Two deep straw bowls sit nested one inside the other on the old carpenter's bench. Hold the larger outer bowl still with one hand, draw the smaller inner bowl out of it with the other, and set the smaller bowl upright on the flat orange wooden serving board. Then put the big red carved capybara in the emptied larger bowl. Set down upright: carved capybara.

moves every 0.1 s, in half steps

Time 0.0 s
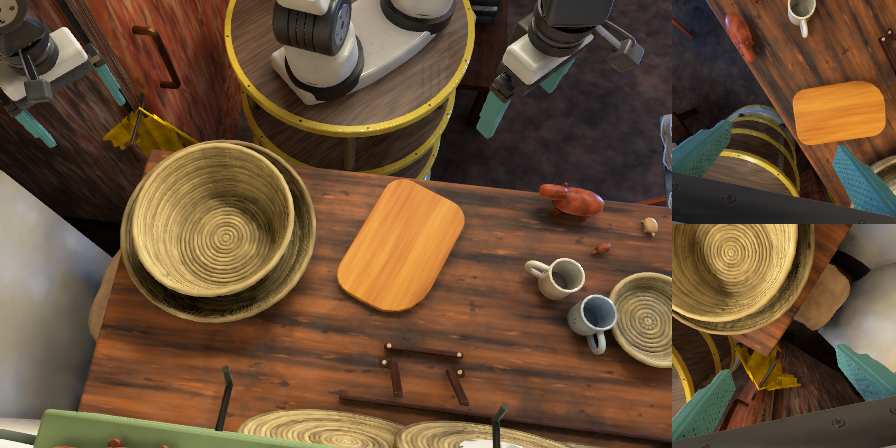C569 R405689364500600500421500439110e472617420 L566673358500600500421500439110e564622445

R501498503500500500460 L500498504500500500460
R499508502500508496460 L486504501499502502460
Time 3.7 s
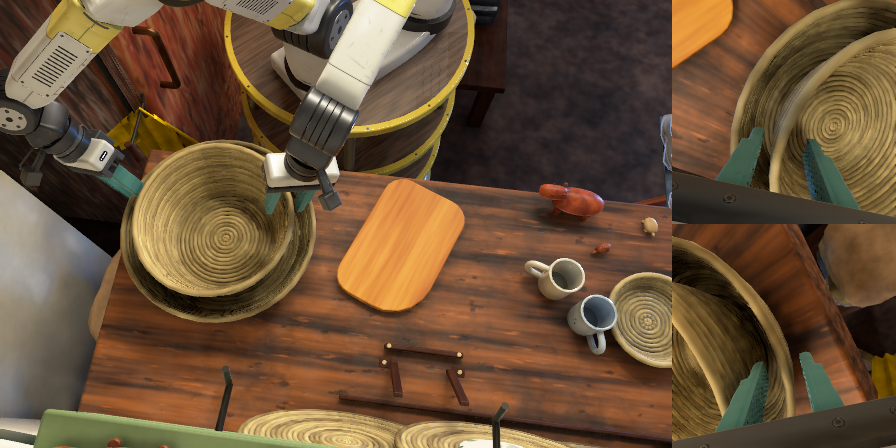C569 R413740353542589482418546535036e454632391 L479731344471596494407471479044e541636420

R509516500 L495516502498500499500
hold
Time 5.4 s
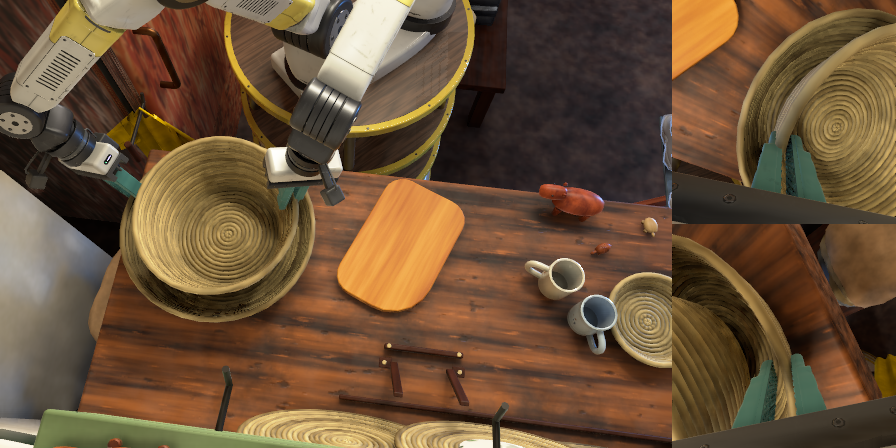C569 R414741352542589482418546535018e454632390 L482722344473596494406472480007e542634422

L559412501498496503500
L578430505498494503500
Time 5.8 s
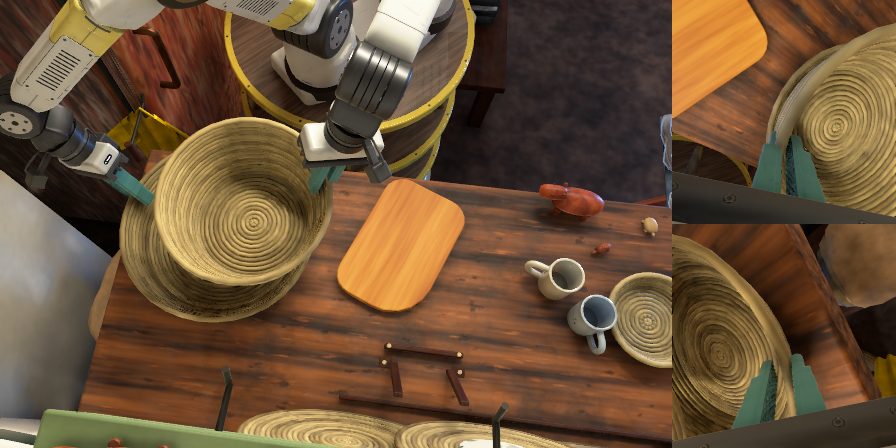C569 R413741352542589482418546535018e454632390 L498707344472596492407471476007e550629430

L607488510499488502500
L607494510500488500500
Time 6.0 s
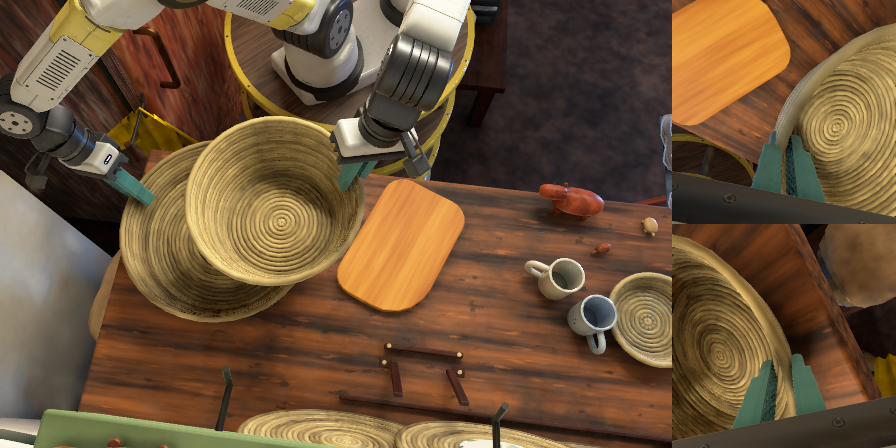C569 R413741352542589482418546535018e454632390 L510706345473596491408471472007e556626434

L606498512500488500500
L606498512499488502500
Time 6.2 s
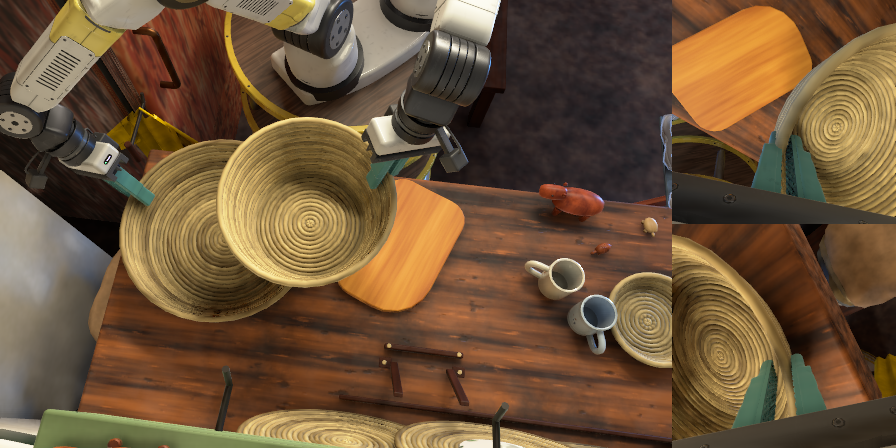C569 R413741352542589482418546535018e454632390 L522706345474596490410472468007e560625437

L609500511499488502500
L607504510499488502500
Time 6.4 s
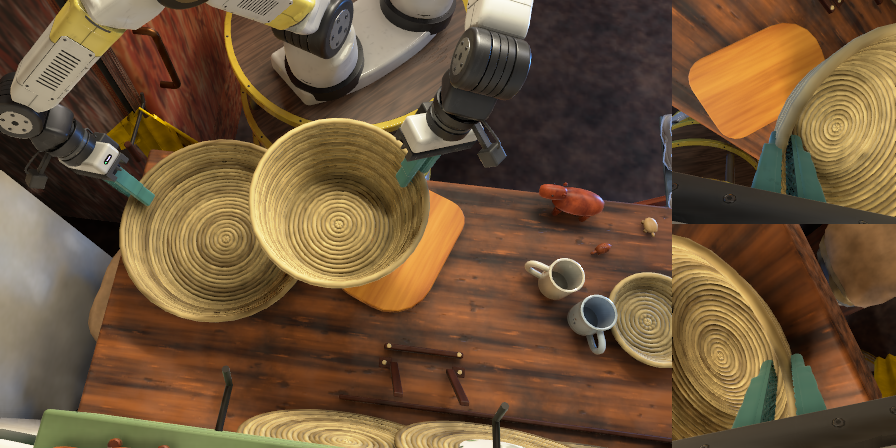C569 R413741352542589482418546535018e454633390 L534707346474596489411472464007e564624440

L604516511499488502500
L597532511499490502500
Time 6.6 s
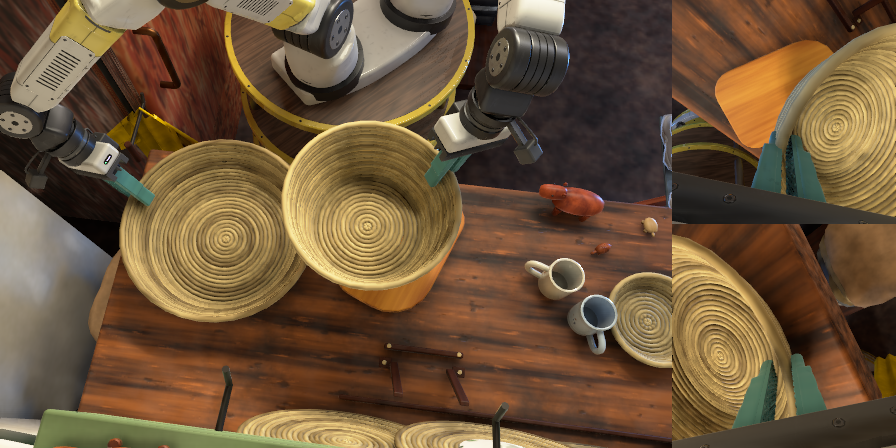C569 R413741352542589482418546535018e454633390 L545708347474596488413471460007e568624442

L577552509499492502500
L558566507
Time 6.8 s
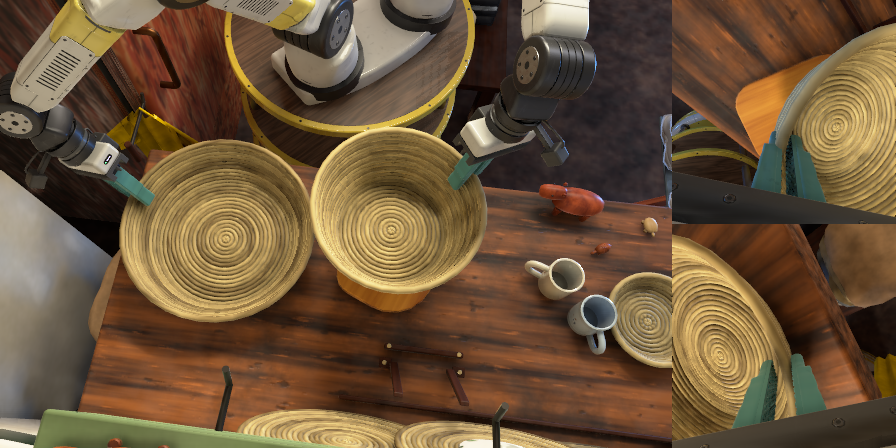C569 R413741352542589482418546535018e454633390 L554714348474596487414471457007e571624442

L534562505499498502500
L516548504499498502500
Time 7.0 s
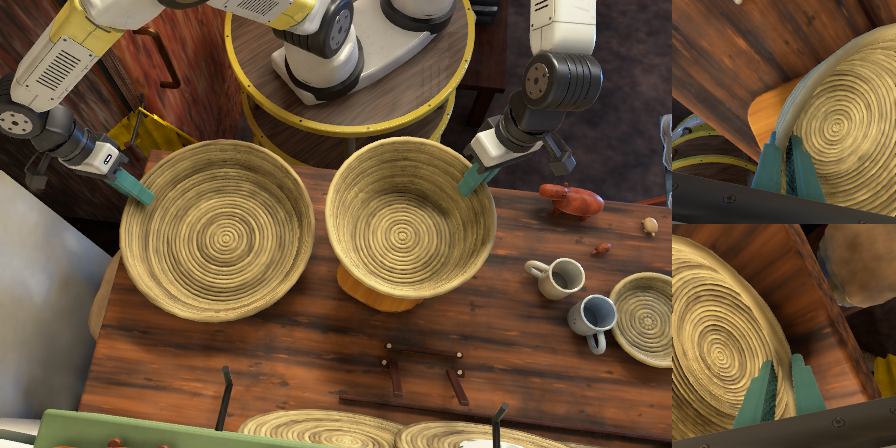C569 R413741352542589482418546535018e454633390 L559722348474596487415471457007e573626440

L505524503
L501506503
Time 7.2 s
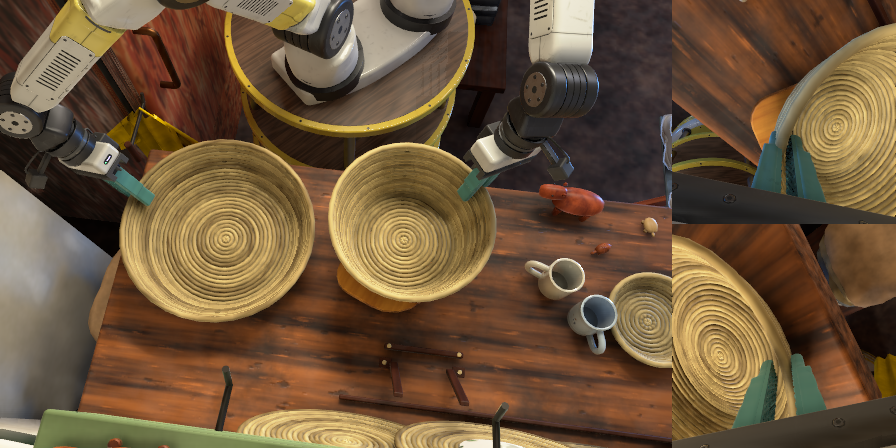C569 R413741352542589482418546535018e454633390 L559725348475596487415471456007e573626439

hold
hold
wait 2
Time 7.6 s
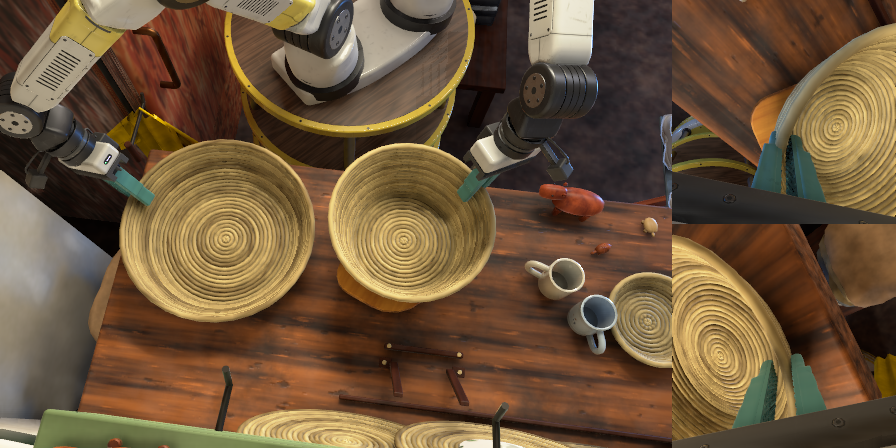C569 R413741352542589482418546535018e454633390 L559726348475596487415471456007e573626439

L501508503
L501520503498500503500
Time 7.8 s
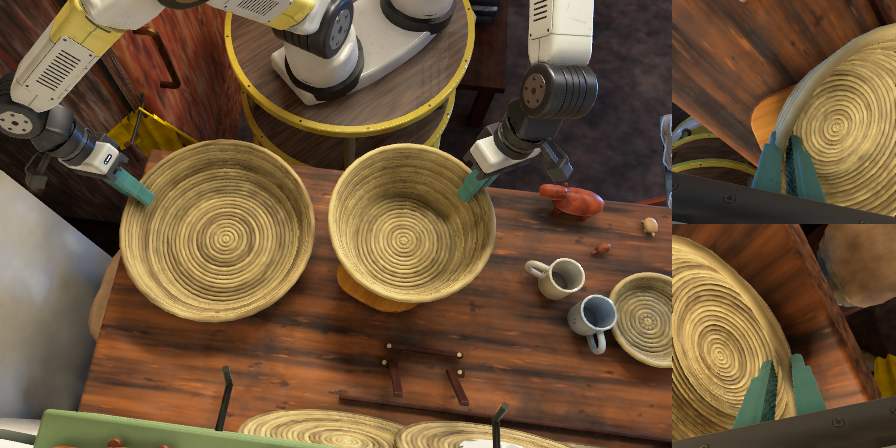C569 R413741352542589482418546535018e454633390 L559726348475596487415471456007e573626438

L500520504
L498514503
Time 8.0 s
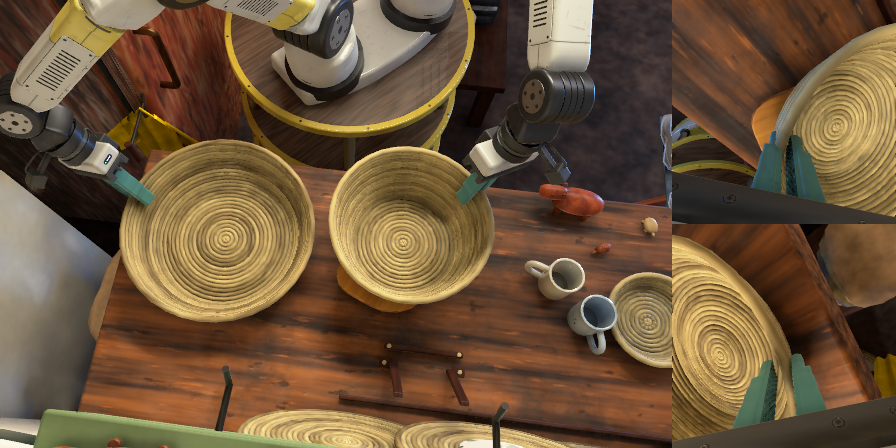C569 R413741352542589482418546535018e454633390 L559729348474596487415471456007e574627437

L499506502
hold
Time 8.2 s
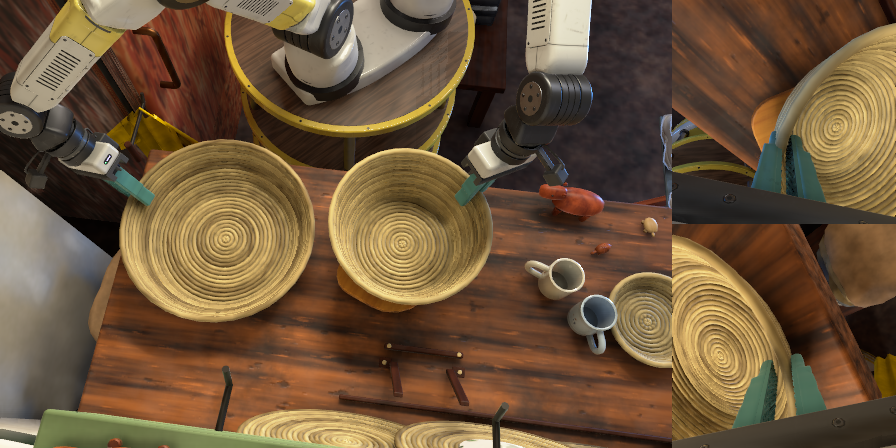C569 R413741352542589482418546535018e454633390 L559730348474596486415471456007e574627437

hold
hold
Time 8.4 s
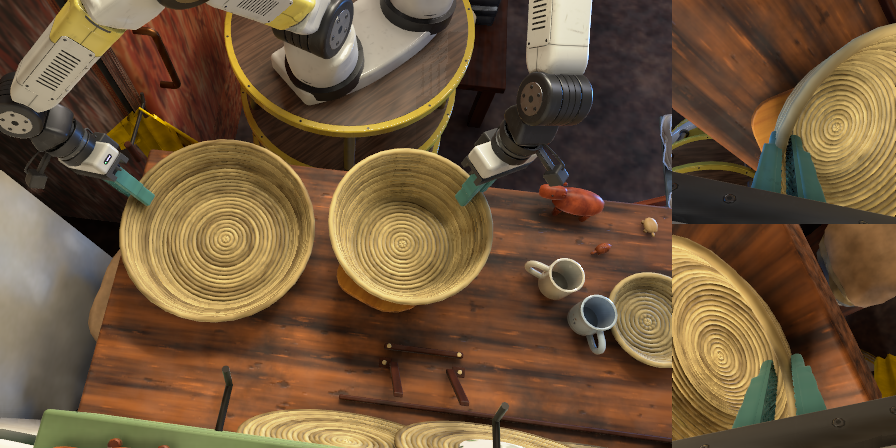C569 R413741352542589482418546535018e454633390 L559730348474596486415471456007e574627437

R501500503500498500524 L500498504500500500527
hold
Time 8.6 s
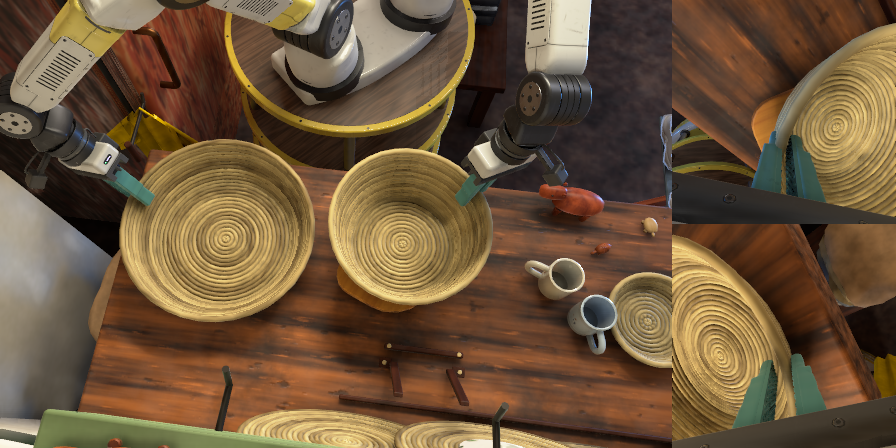C569 R413741352542589482418546535018e454633390 L559730348475596487415471456007e574627437

hold
L501498503
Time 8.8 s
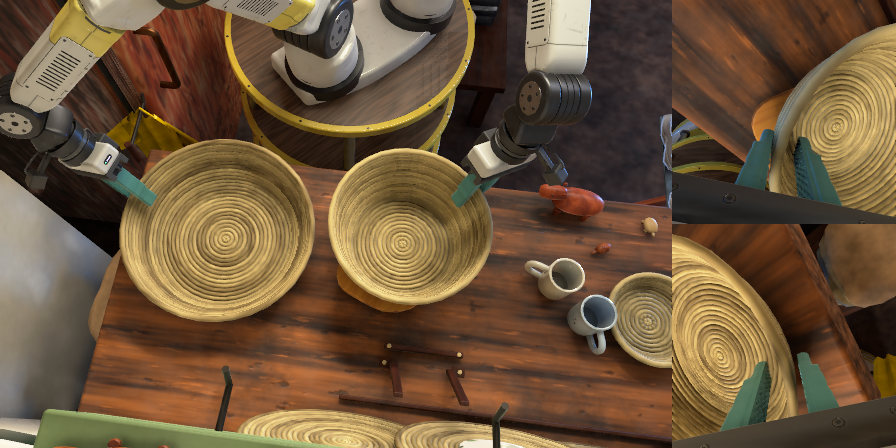C569 R413741352542589483418546534041e454633390 L559730348474596486415471456034e574627437

hold
hold
hold
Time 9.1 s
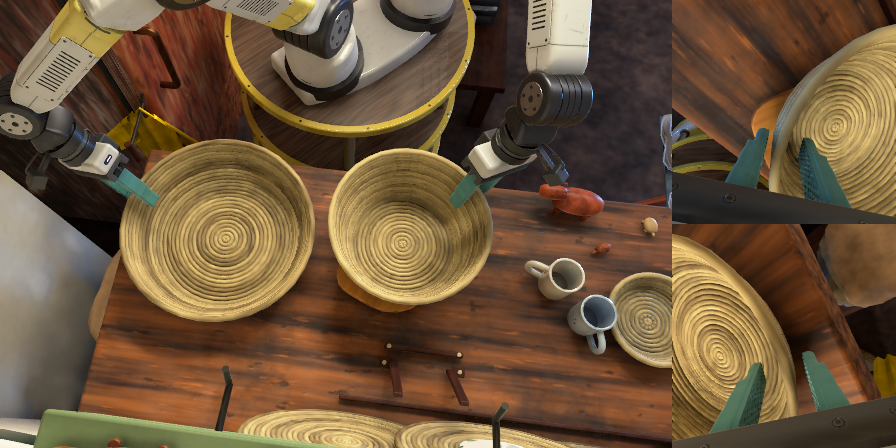C569 R413741352542589483418546534042e454633390 L559730348474596487415471456034e574627437

hold
R489476508 L508468507
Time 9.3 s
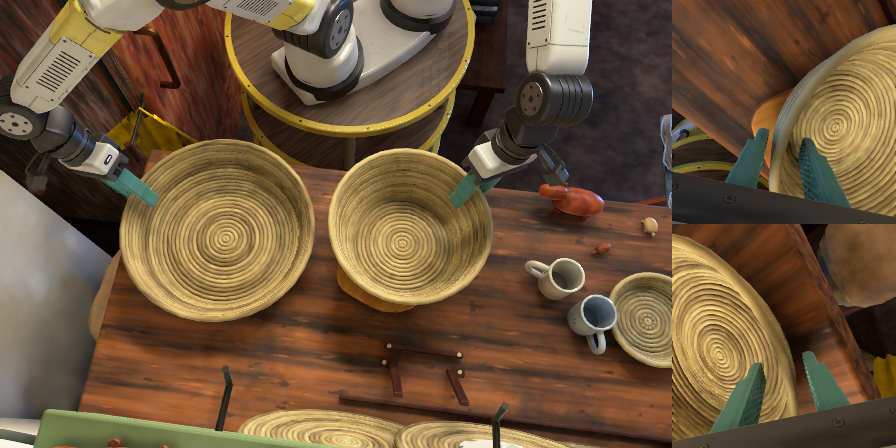C569 R413741352543589483418546534042e454633390 L559730348474596487415471456034e574627437

R477450512 L518438513500498500540
R468432516 L533424514502486497540
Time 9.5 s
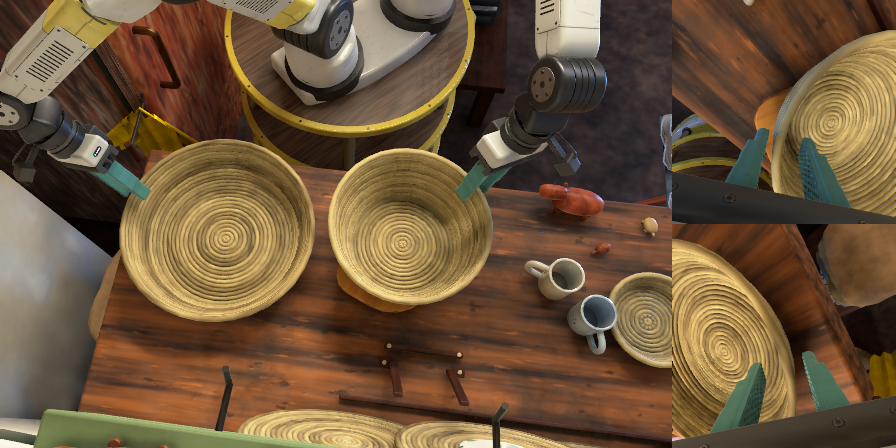C569 R410734354542589483418546534042e454632391 L562722349475596486416471454034e574626440

R465424517 L549430514508474493540
R463424516 L571456512511468492540
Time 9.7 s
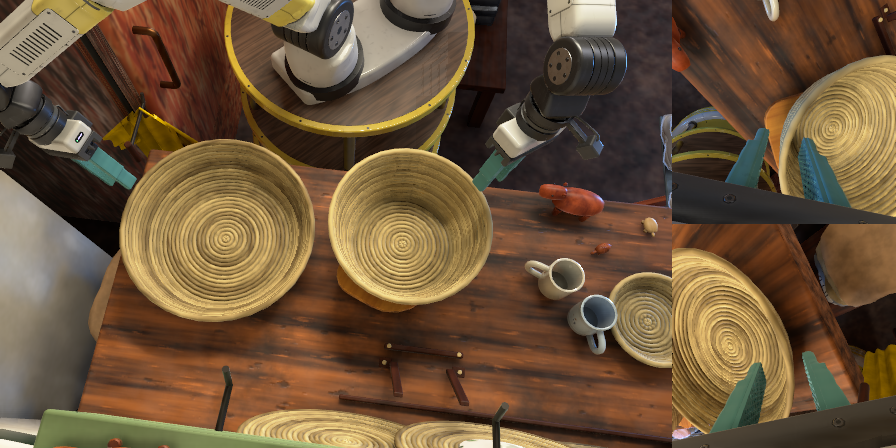C569 R406726355542589482418546534042e454631393 L568714350479597487421475444034e573624443

R466428515 L588484511508466493540
R472436514 L598500509508464493540
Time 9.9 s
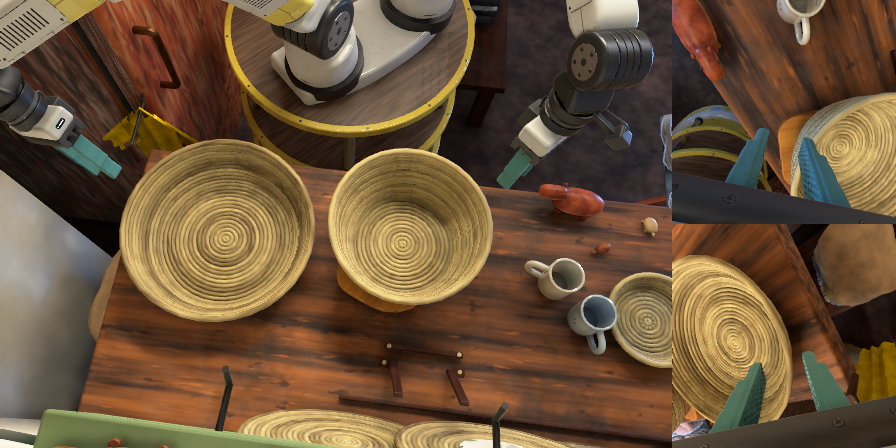C569 R402718357542589483418546534042e453630395 L579714351483598487429479433034e574624444

R476446514 L598502509511464492540
R481460510 L598504509511466492540
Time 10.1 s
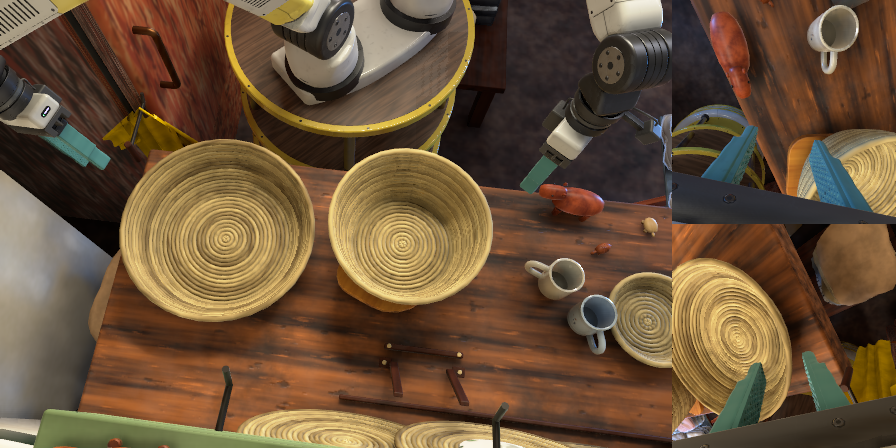C569 R400713358542589483418546534042e452630395 L589714352487599490438484423069e576625442

R486470508 L596506508509466492524
L594516509509466492500
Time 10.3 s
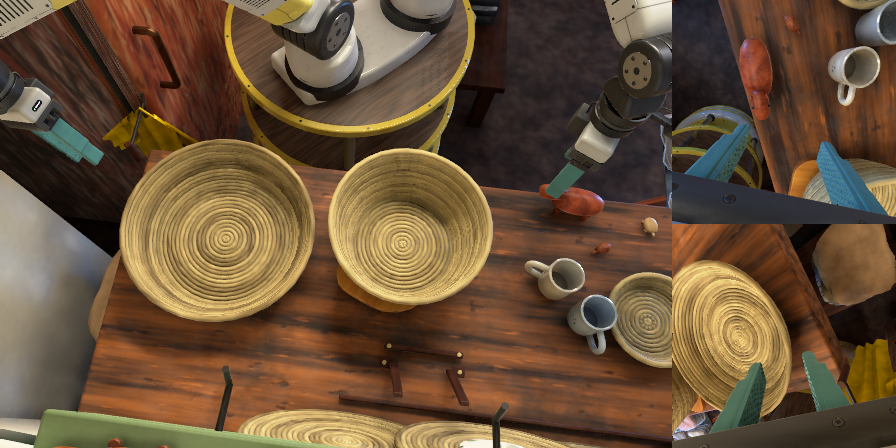C569 R399710358542589483418546534042e452631396 L600715352491599492448489415074e577627440

R498494503 L589528509509466492500
L573550509509466492500
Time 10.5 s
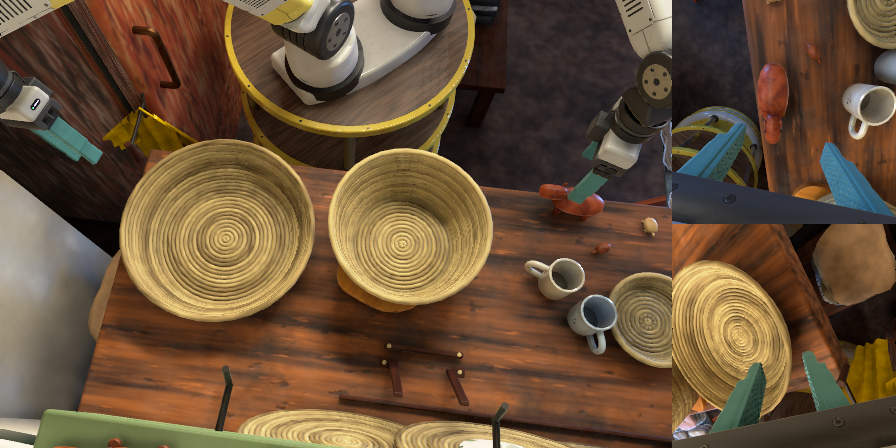C569 R399710358542589483418546534042e451631396 L610719353495600495460493409082e580629436

L551568508509468492500
L528568507507474492500
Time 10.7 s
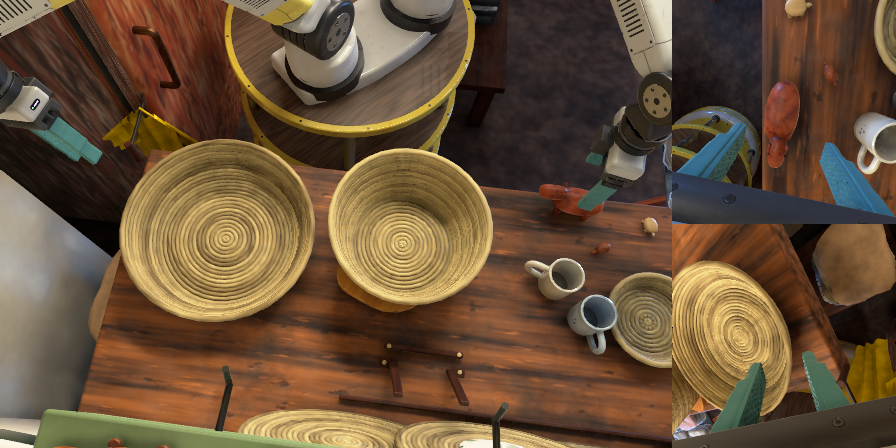C569 R399710358542589483418546534042e451631396 L614728353498600498470498405082e581632432

L513554505506480494500
L504528505502488497500
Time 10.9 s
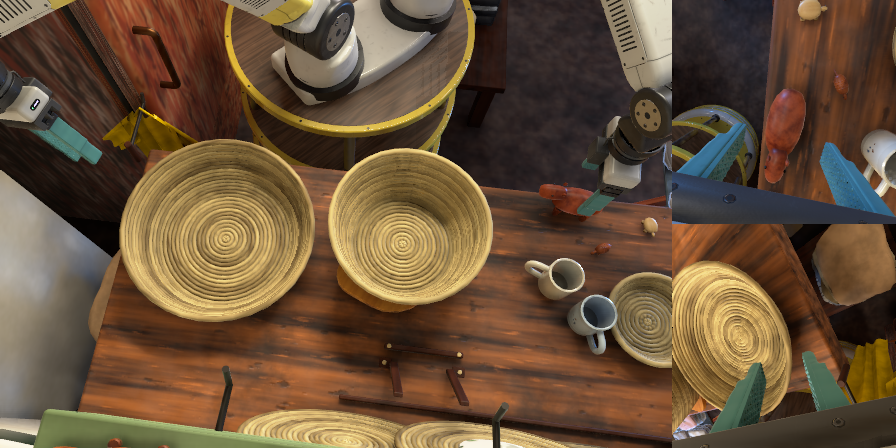C569 R399710358542589483418546534042e451631396 L615733354500600500477500403082e581634429

L501508503
hold
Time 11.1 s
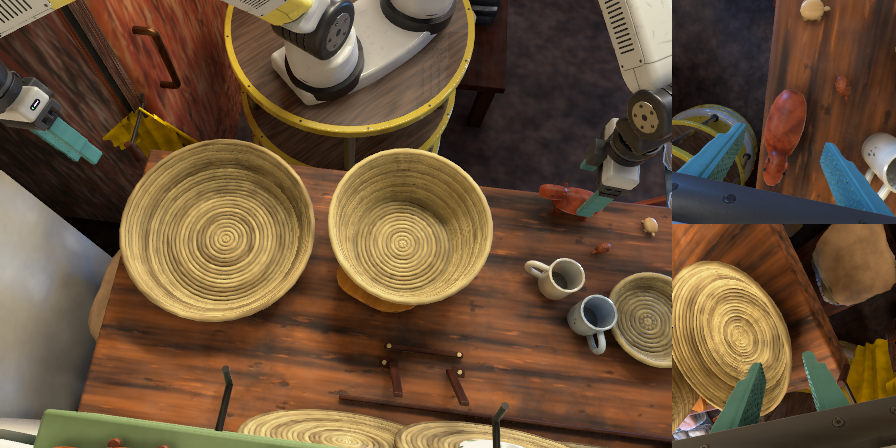C569 R399710358542589483418546534042e451631396 L615733354500600500478500403082e580634429

hold
L501528503
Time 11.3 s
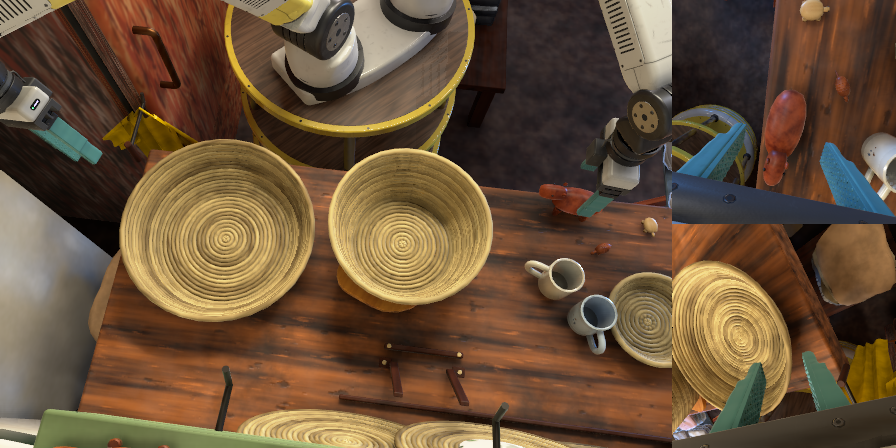C569 R399710358542589483418546534042e451631396 L615734353500600500478500403082e580634429

L501558503
L501570503500502500500
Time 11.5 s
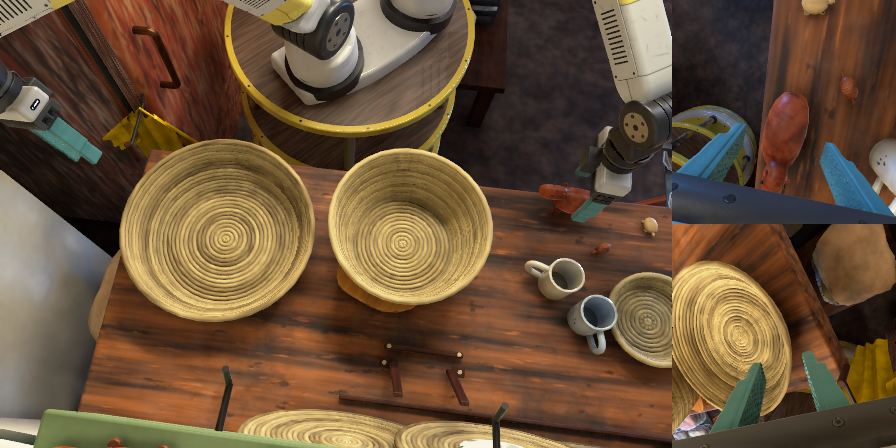C569 R399710358542589483418546534042e451631396 L615741353500600500477500403082e581636427

L503564504
L503550502
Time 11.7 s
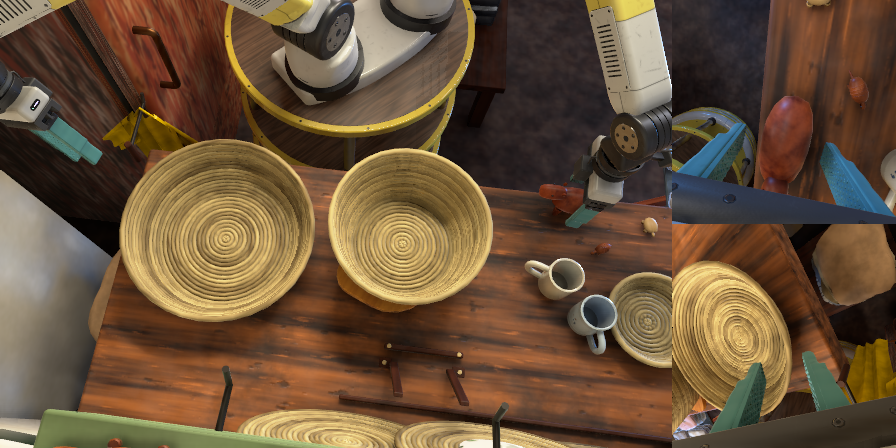C569 R399710358542589483418546534042e451631396 L616748354500600500477500403082e582638424

L501538503
L499518502
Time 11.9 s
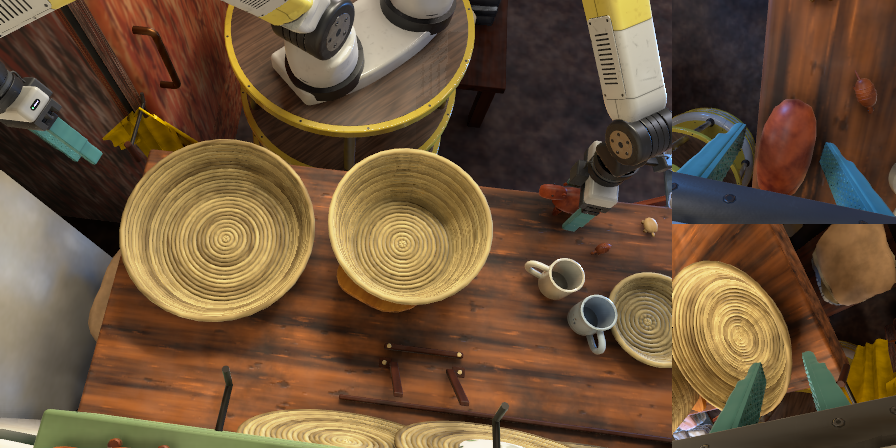C569 R399710358542589483418546534042e451631396 L616752354500600500477500403082e583639423

L499504502
hold
L501498503500502500460
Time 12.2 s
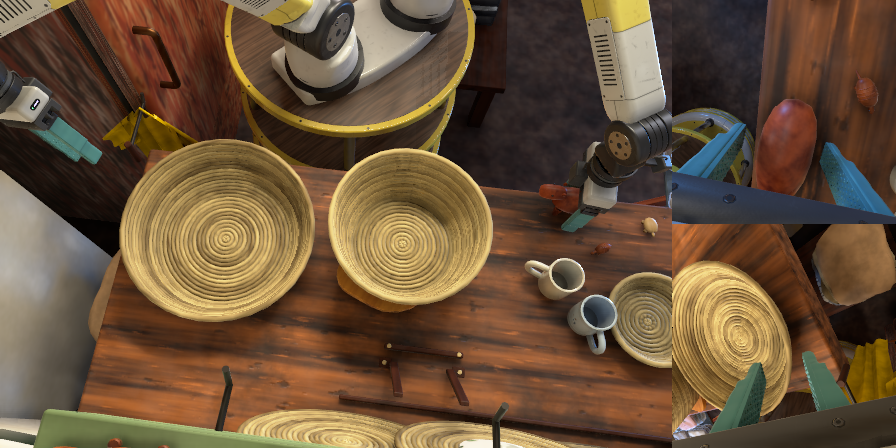C569 R399710358542589483418546534042e451631396 L616752353500600500477500403082e583640423

L501498503500502500460
L501498503499500502460
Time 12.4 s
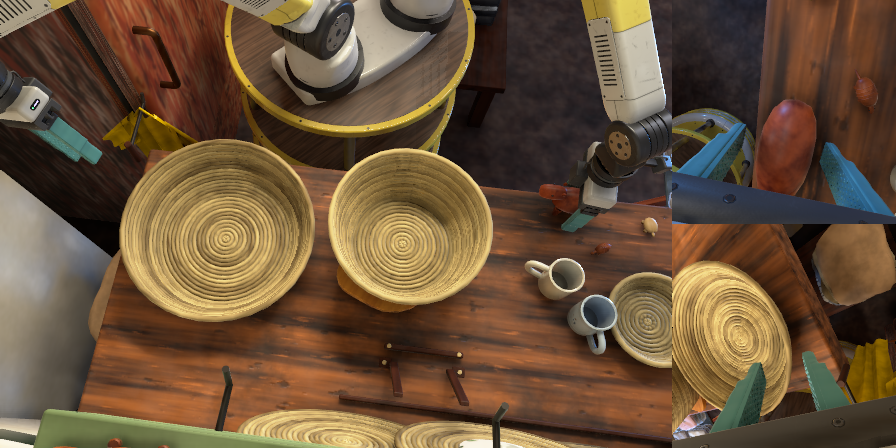C569 R399710358542589483418546534042e451631396 L616752353500600500476500403078e583640423

L501498503499500502460
L501498503500500500460
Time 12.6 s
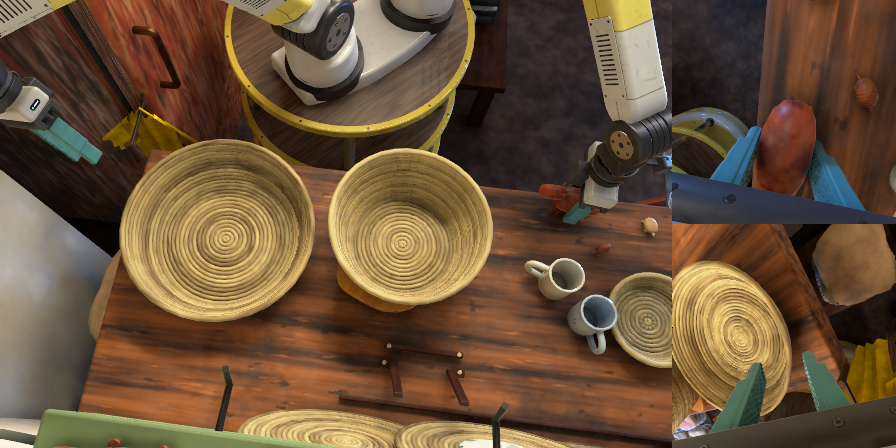C569 R399710358542589483418546534042e451631396 L616752354500600500476500403049e583640423

L498500503500500500490
L498500503500500500490
L501500503500500500490
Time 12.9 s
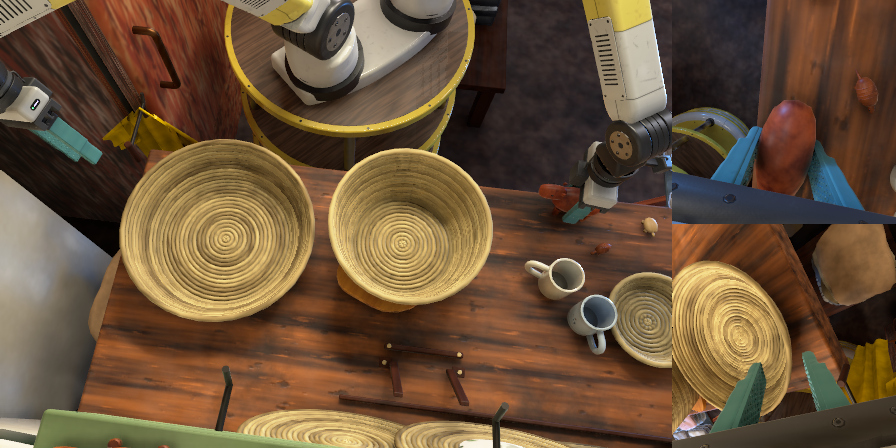C569 R399710358542589483418546534042e451631396 L616752354500600500476500403049e583640423

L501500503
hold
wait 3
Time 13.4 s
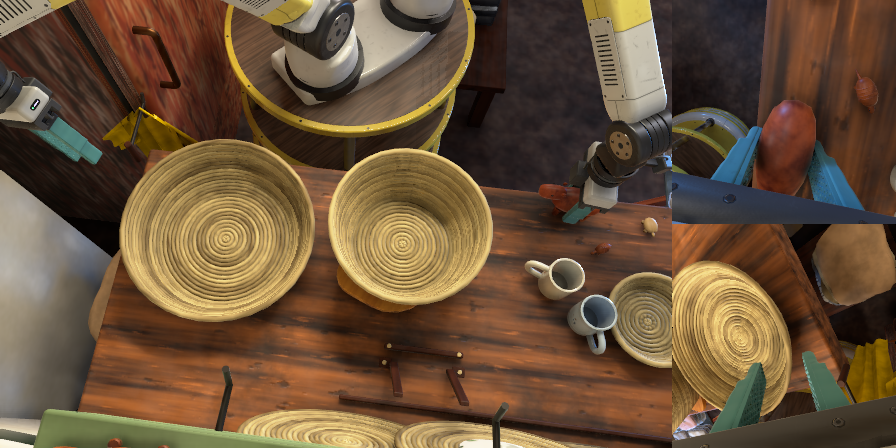C569 R399710358542589483418546534042e451631396 L616752354500600500476500403049e583640423

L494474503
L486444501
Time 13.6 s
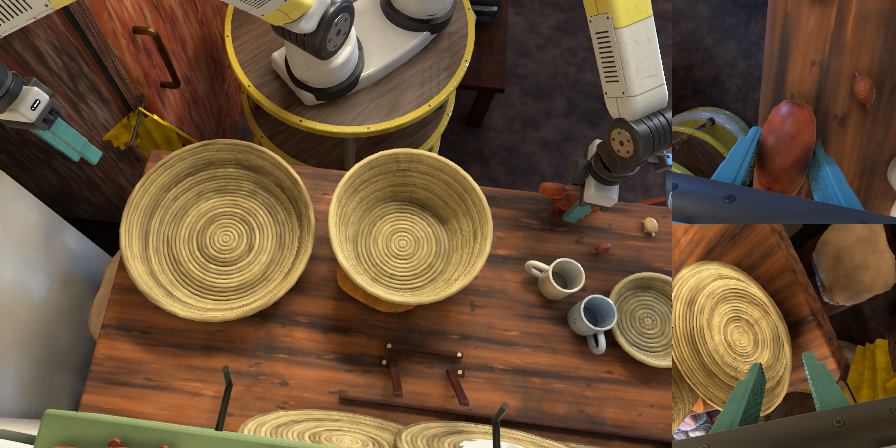C569 R399710358542589483418546534042e451631396 L615749354500600500476500403049e583639423

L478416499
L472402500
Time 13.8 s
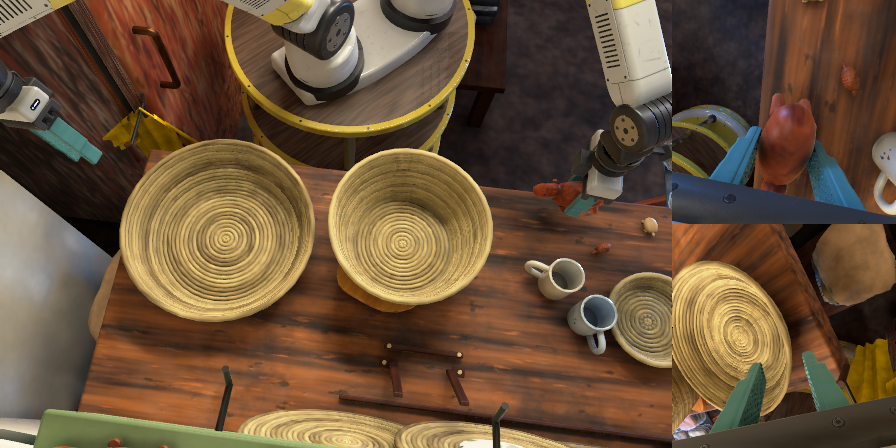C569 R399710358542589483418546534042e451631396 L612739353500600500476500403050e580636426

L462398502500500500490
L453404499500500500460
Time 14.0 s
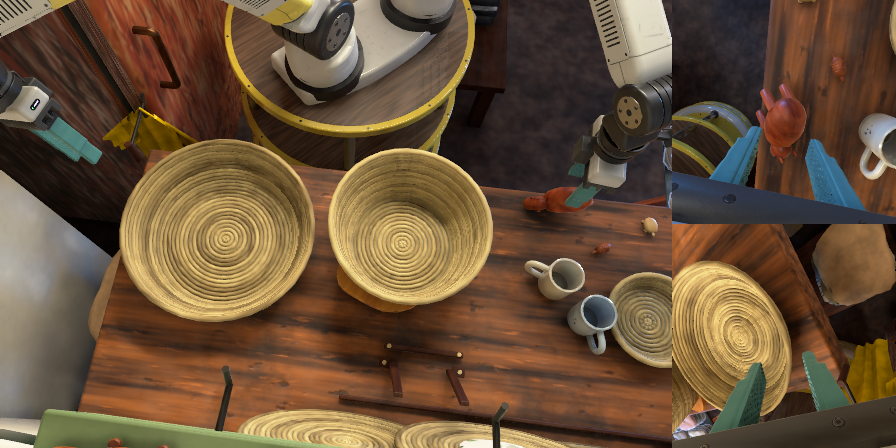C569 R399710358542589483418546534042e451631396 L607728353500600500476500403050e577632430

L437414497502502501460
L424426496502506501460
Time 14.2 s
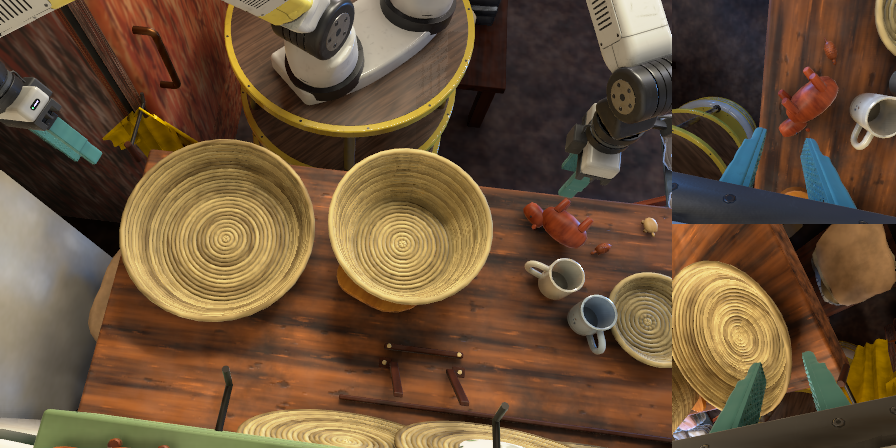C569 R399710358542589483418546534042e451631396 L600719352500600500475500403040e574629433

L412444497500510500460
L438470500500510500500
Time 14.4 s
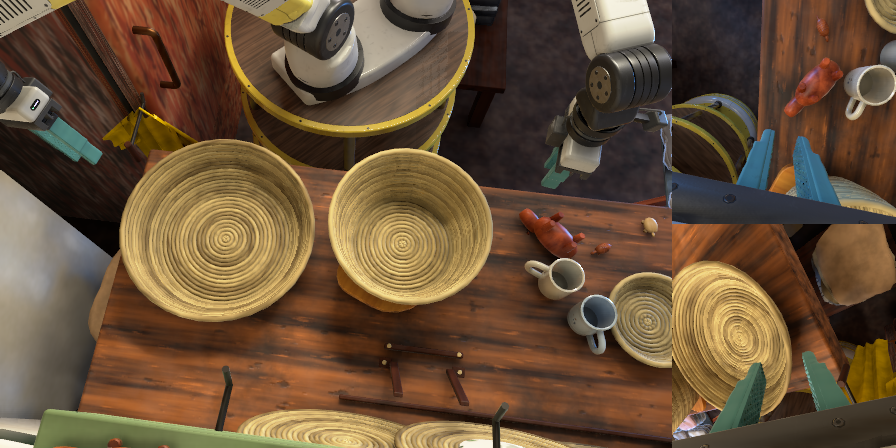C569 R398710358542589483418546534042e451631396 L590713352500600500471500404012e570627435

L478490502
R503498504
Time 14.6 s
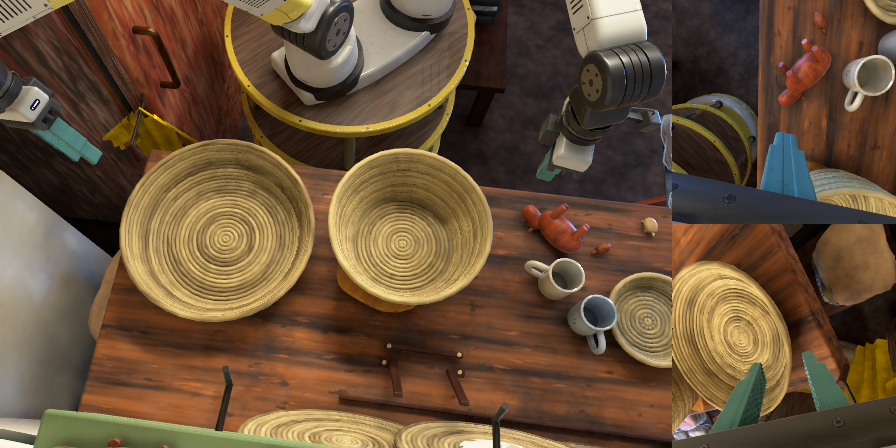C569 R399710358542589483418546534042e451631396 L590713351500600500470500405000e569627436

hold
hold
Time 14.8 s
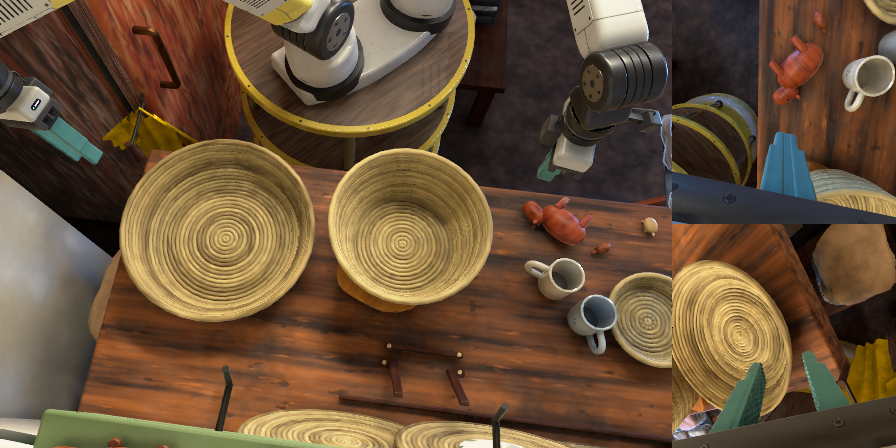C569 R399710358542589483418546534042e452631396 L590713351500600500470500405000e569627436

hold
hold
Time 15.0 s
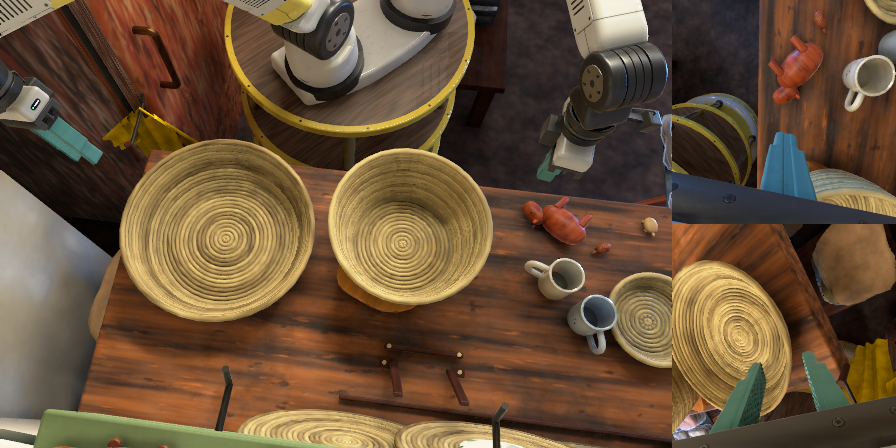C569 R399710358542589483418546534042e452631396 L590713351500600500470500405000e569627436

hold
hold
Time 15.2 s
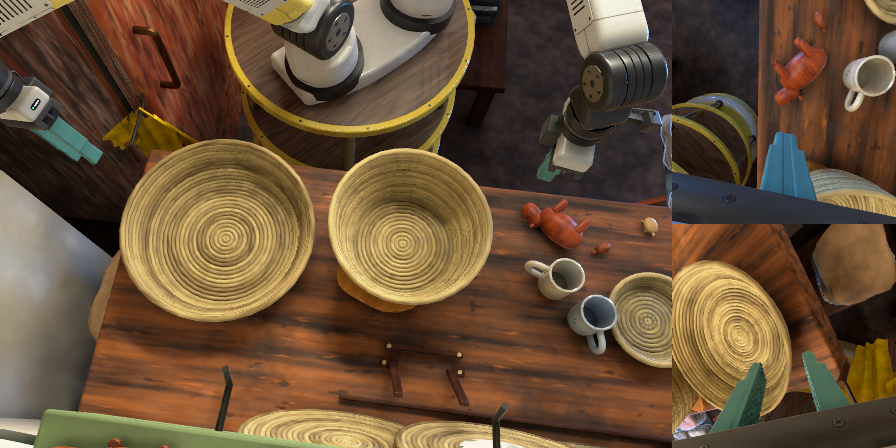C569 R399710358542589483418546534042e451631396 L590713351500600500470500405000e569627436

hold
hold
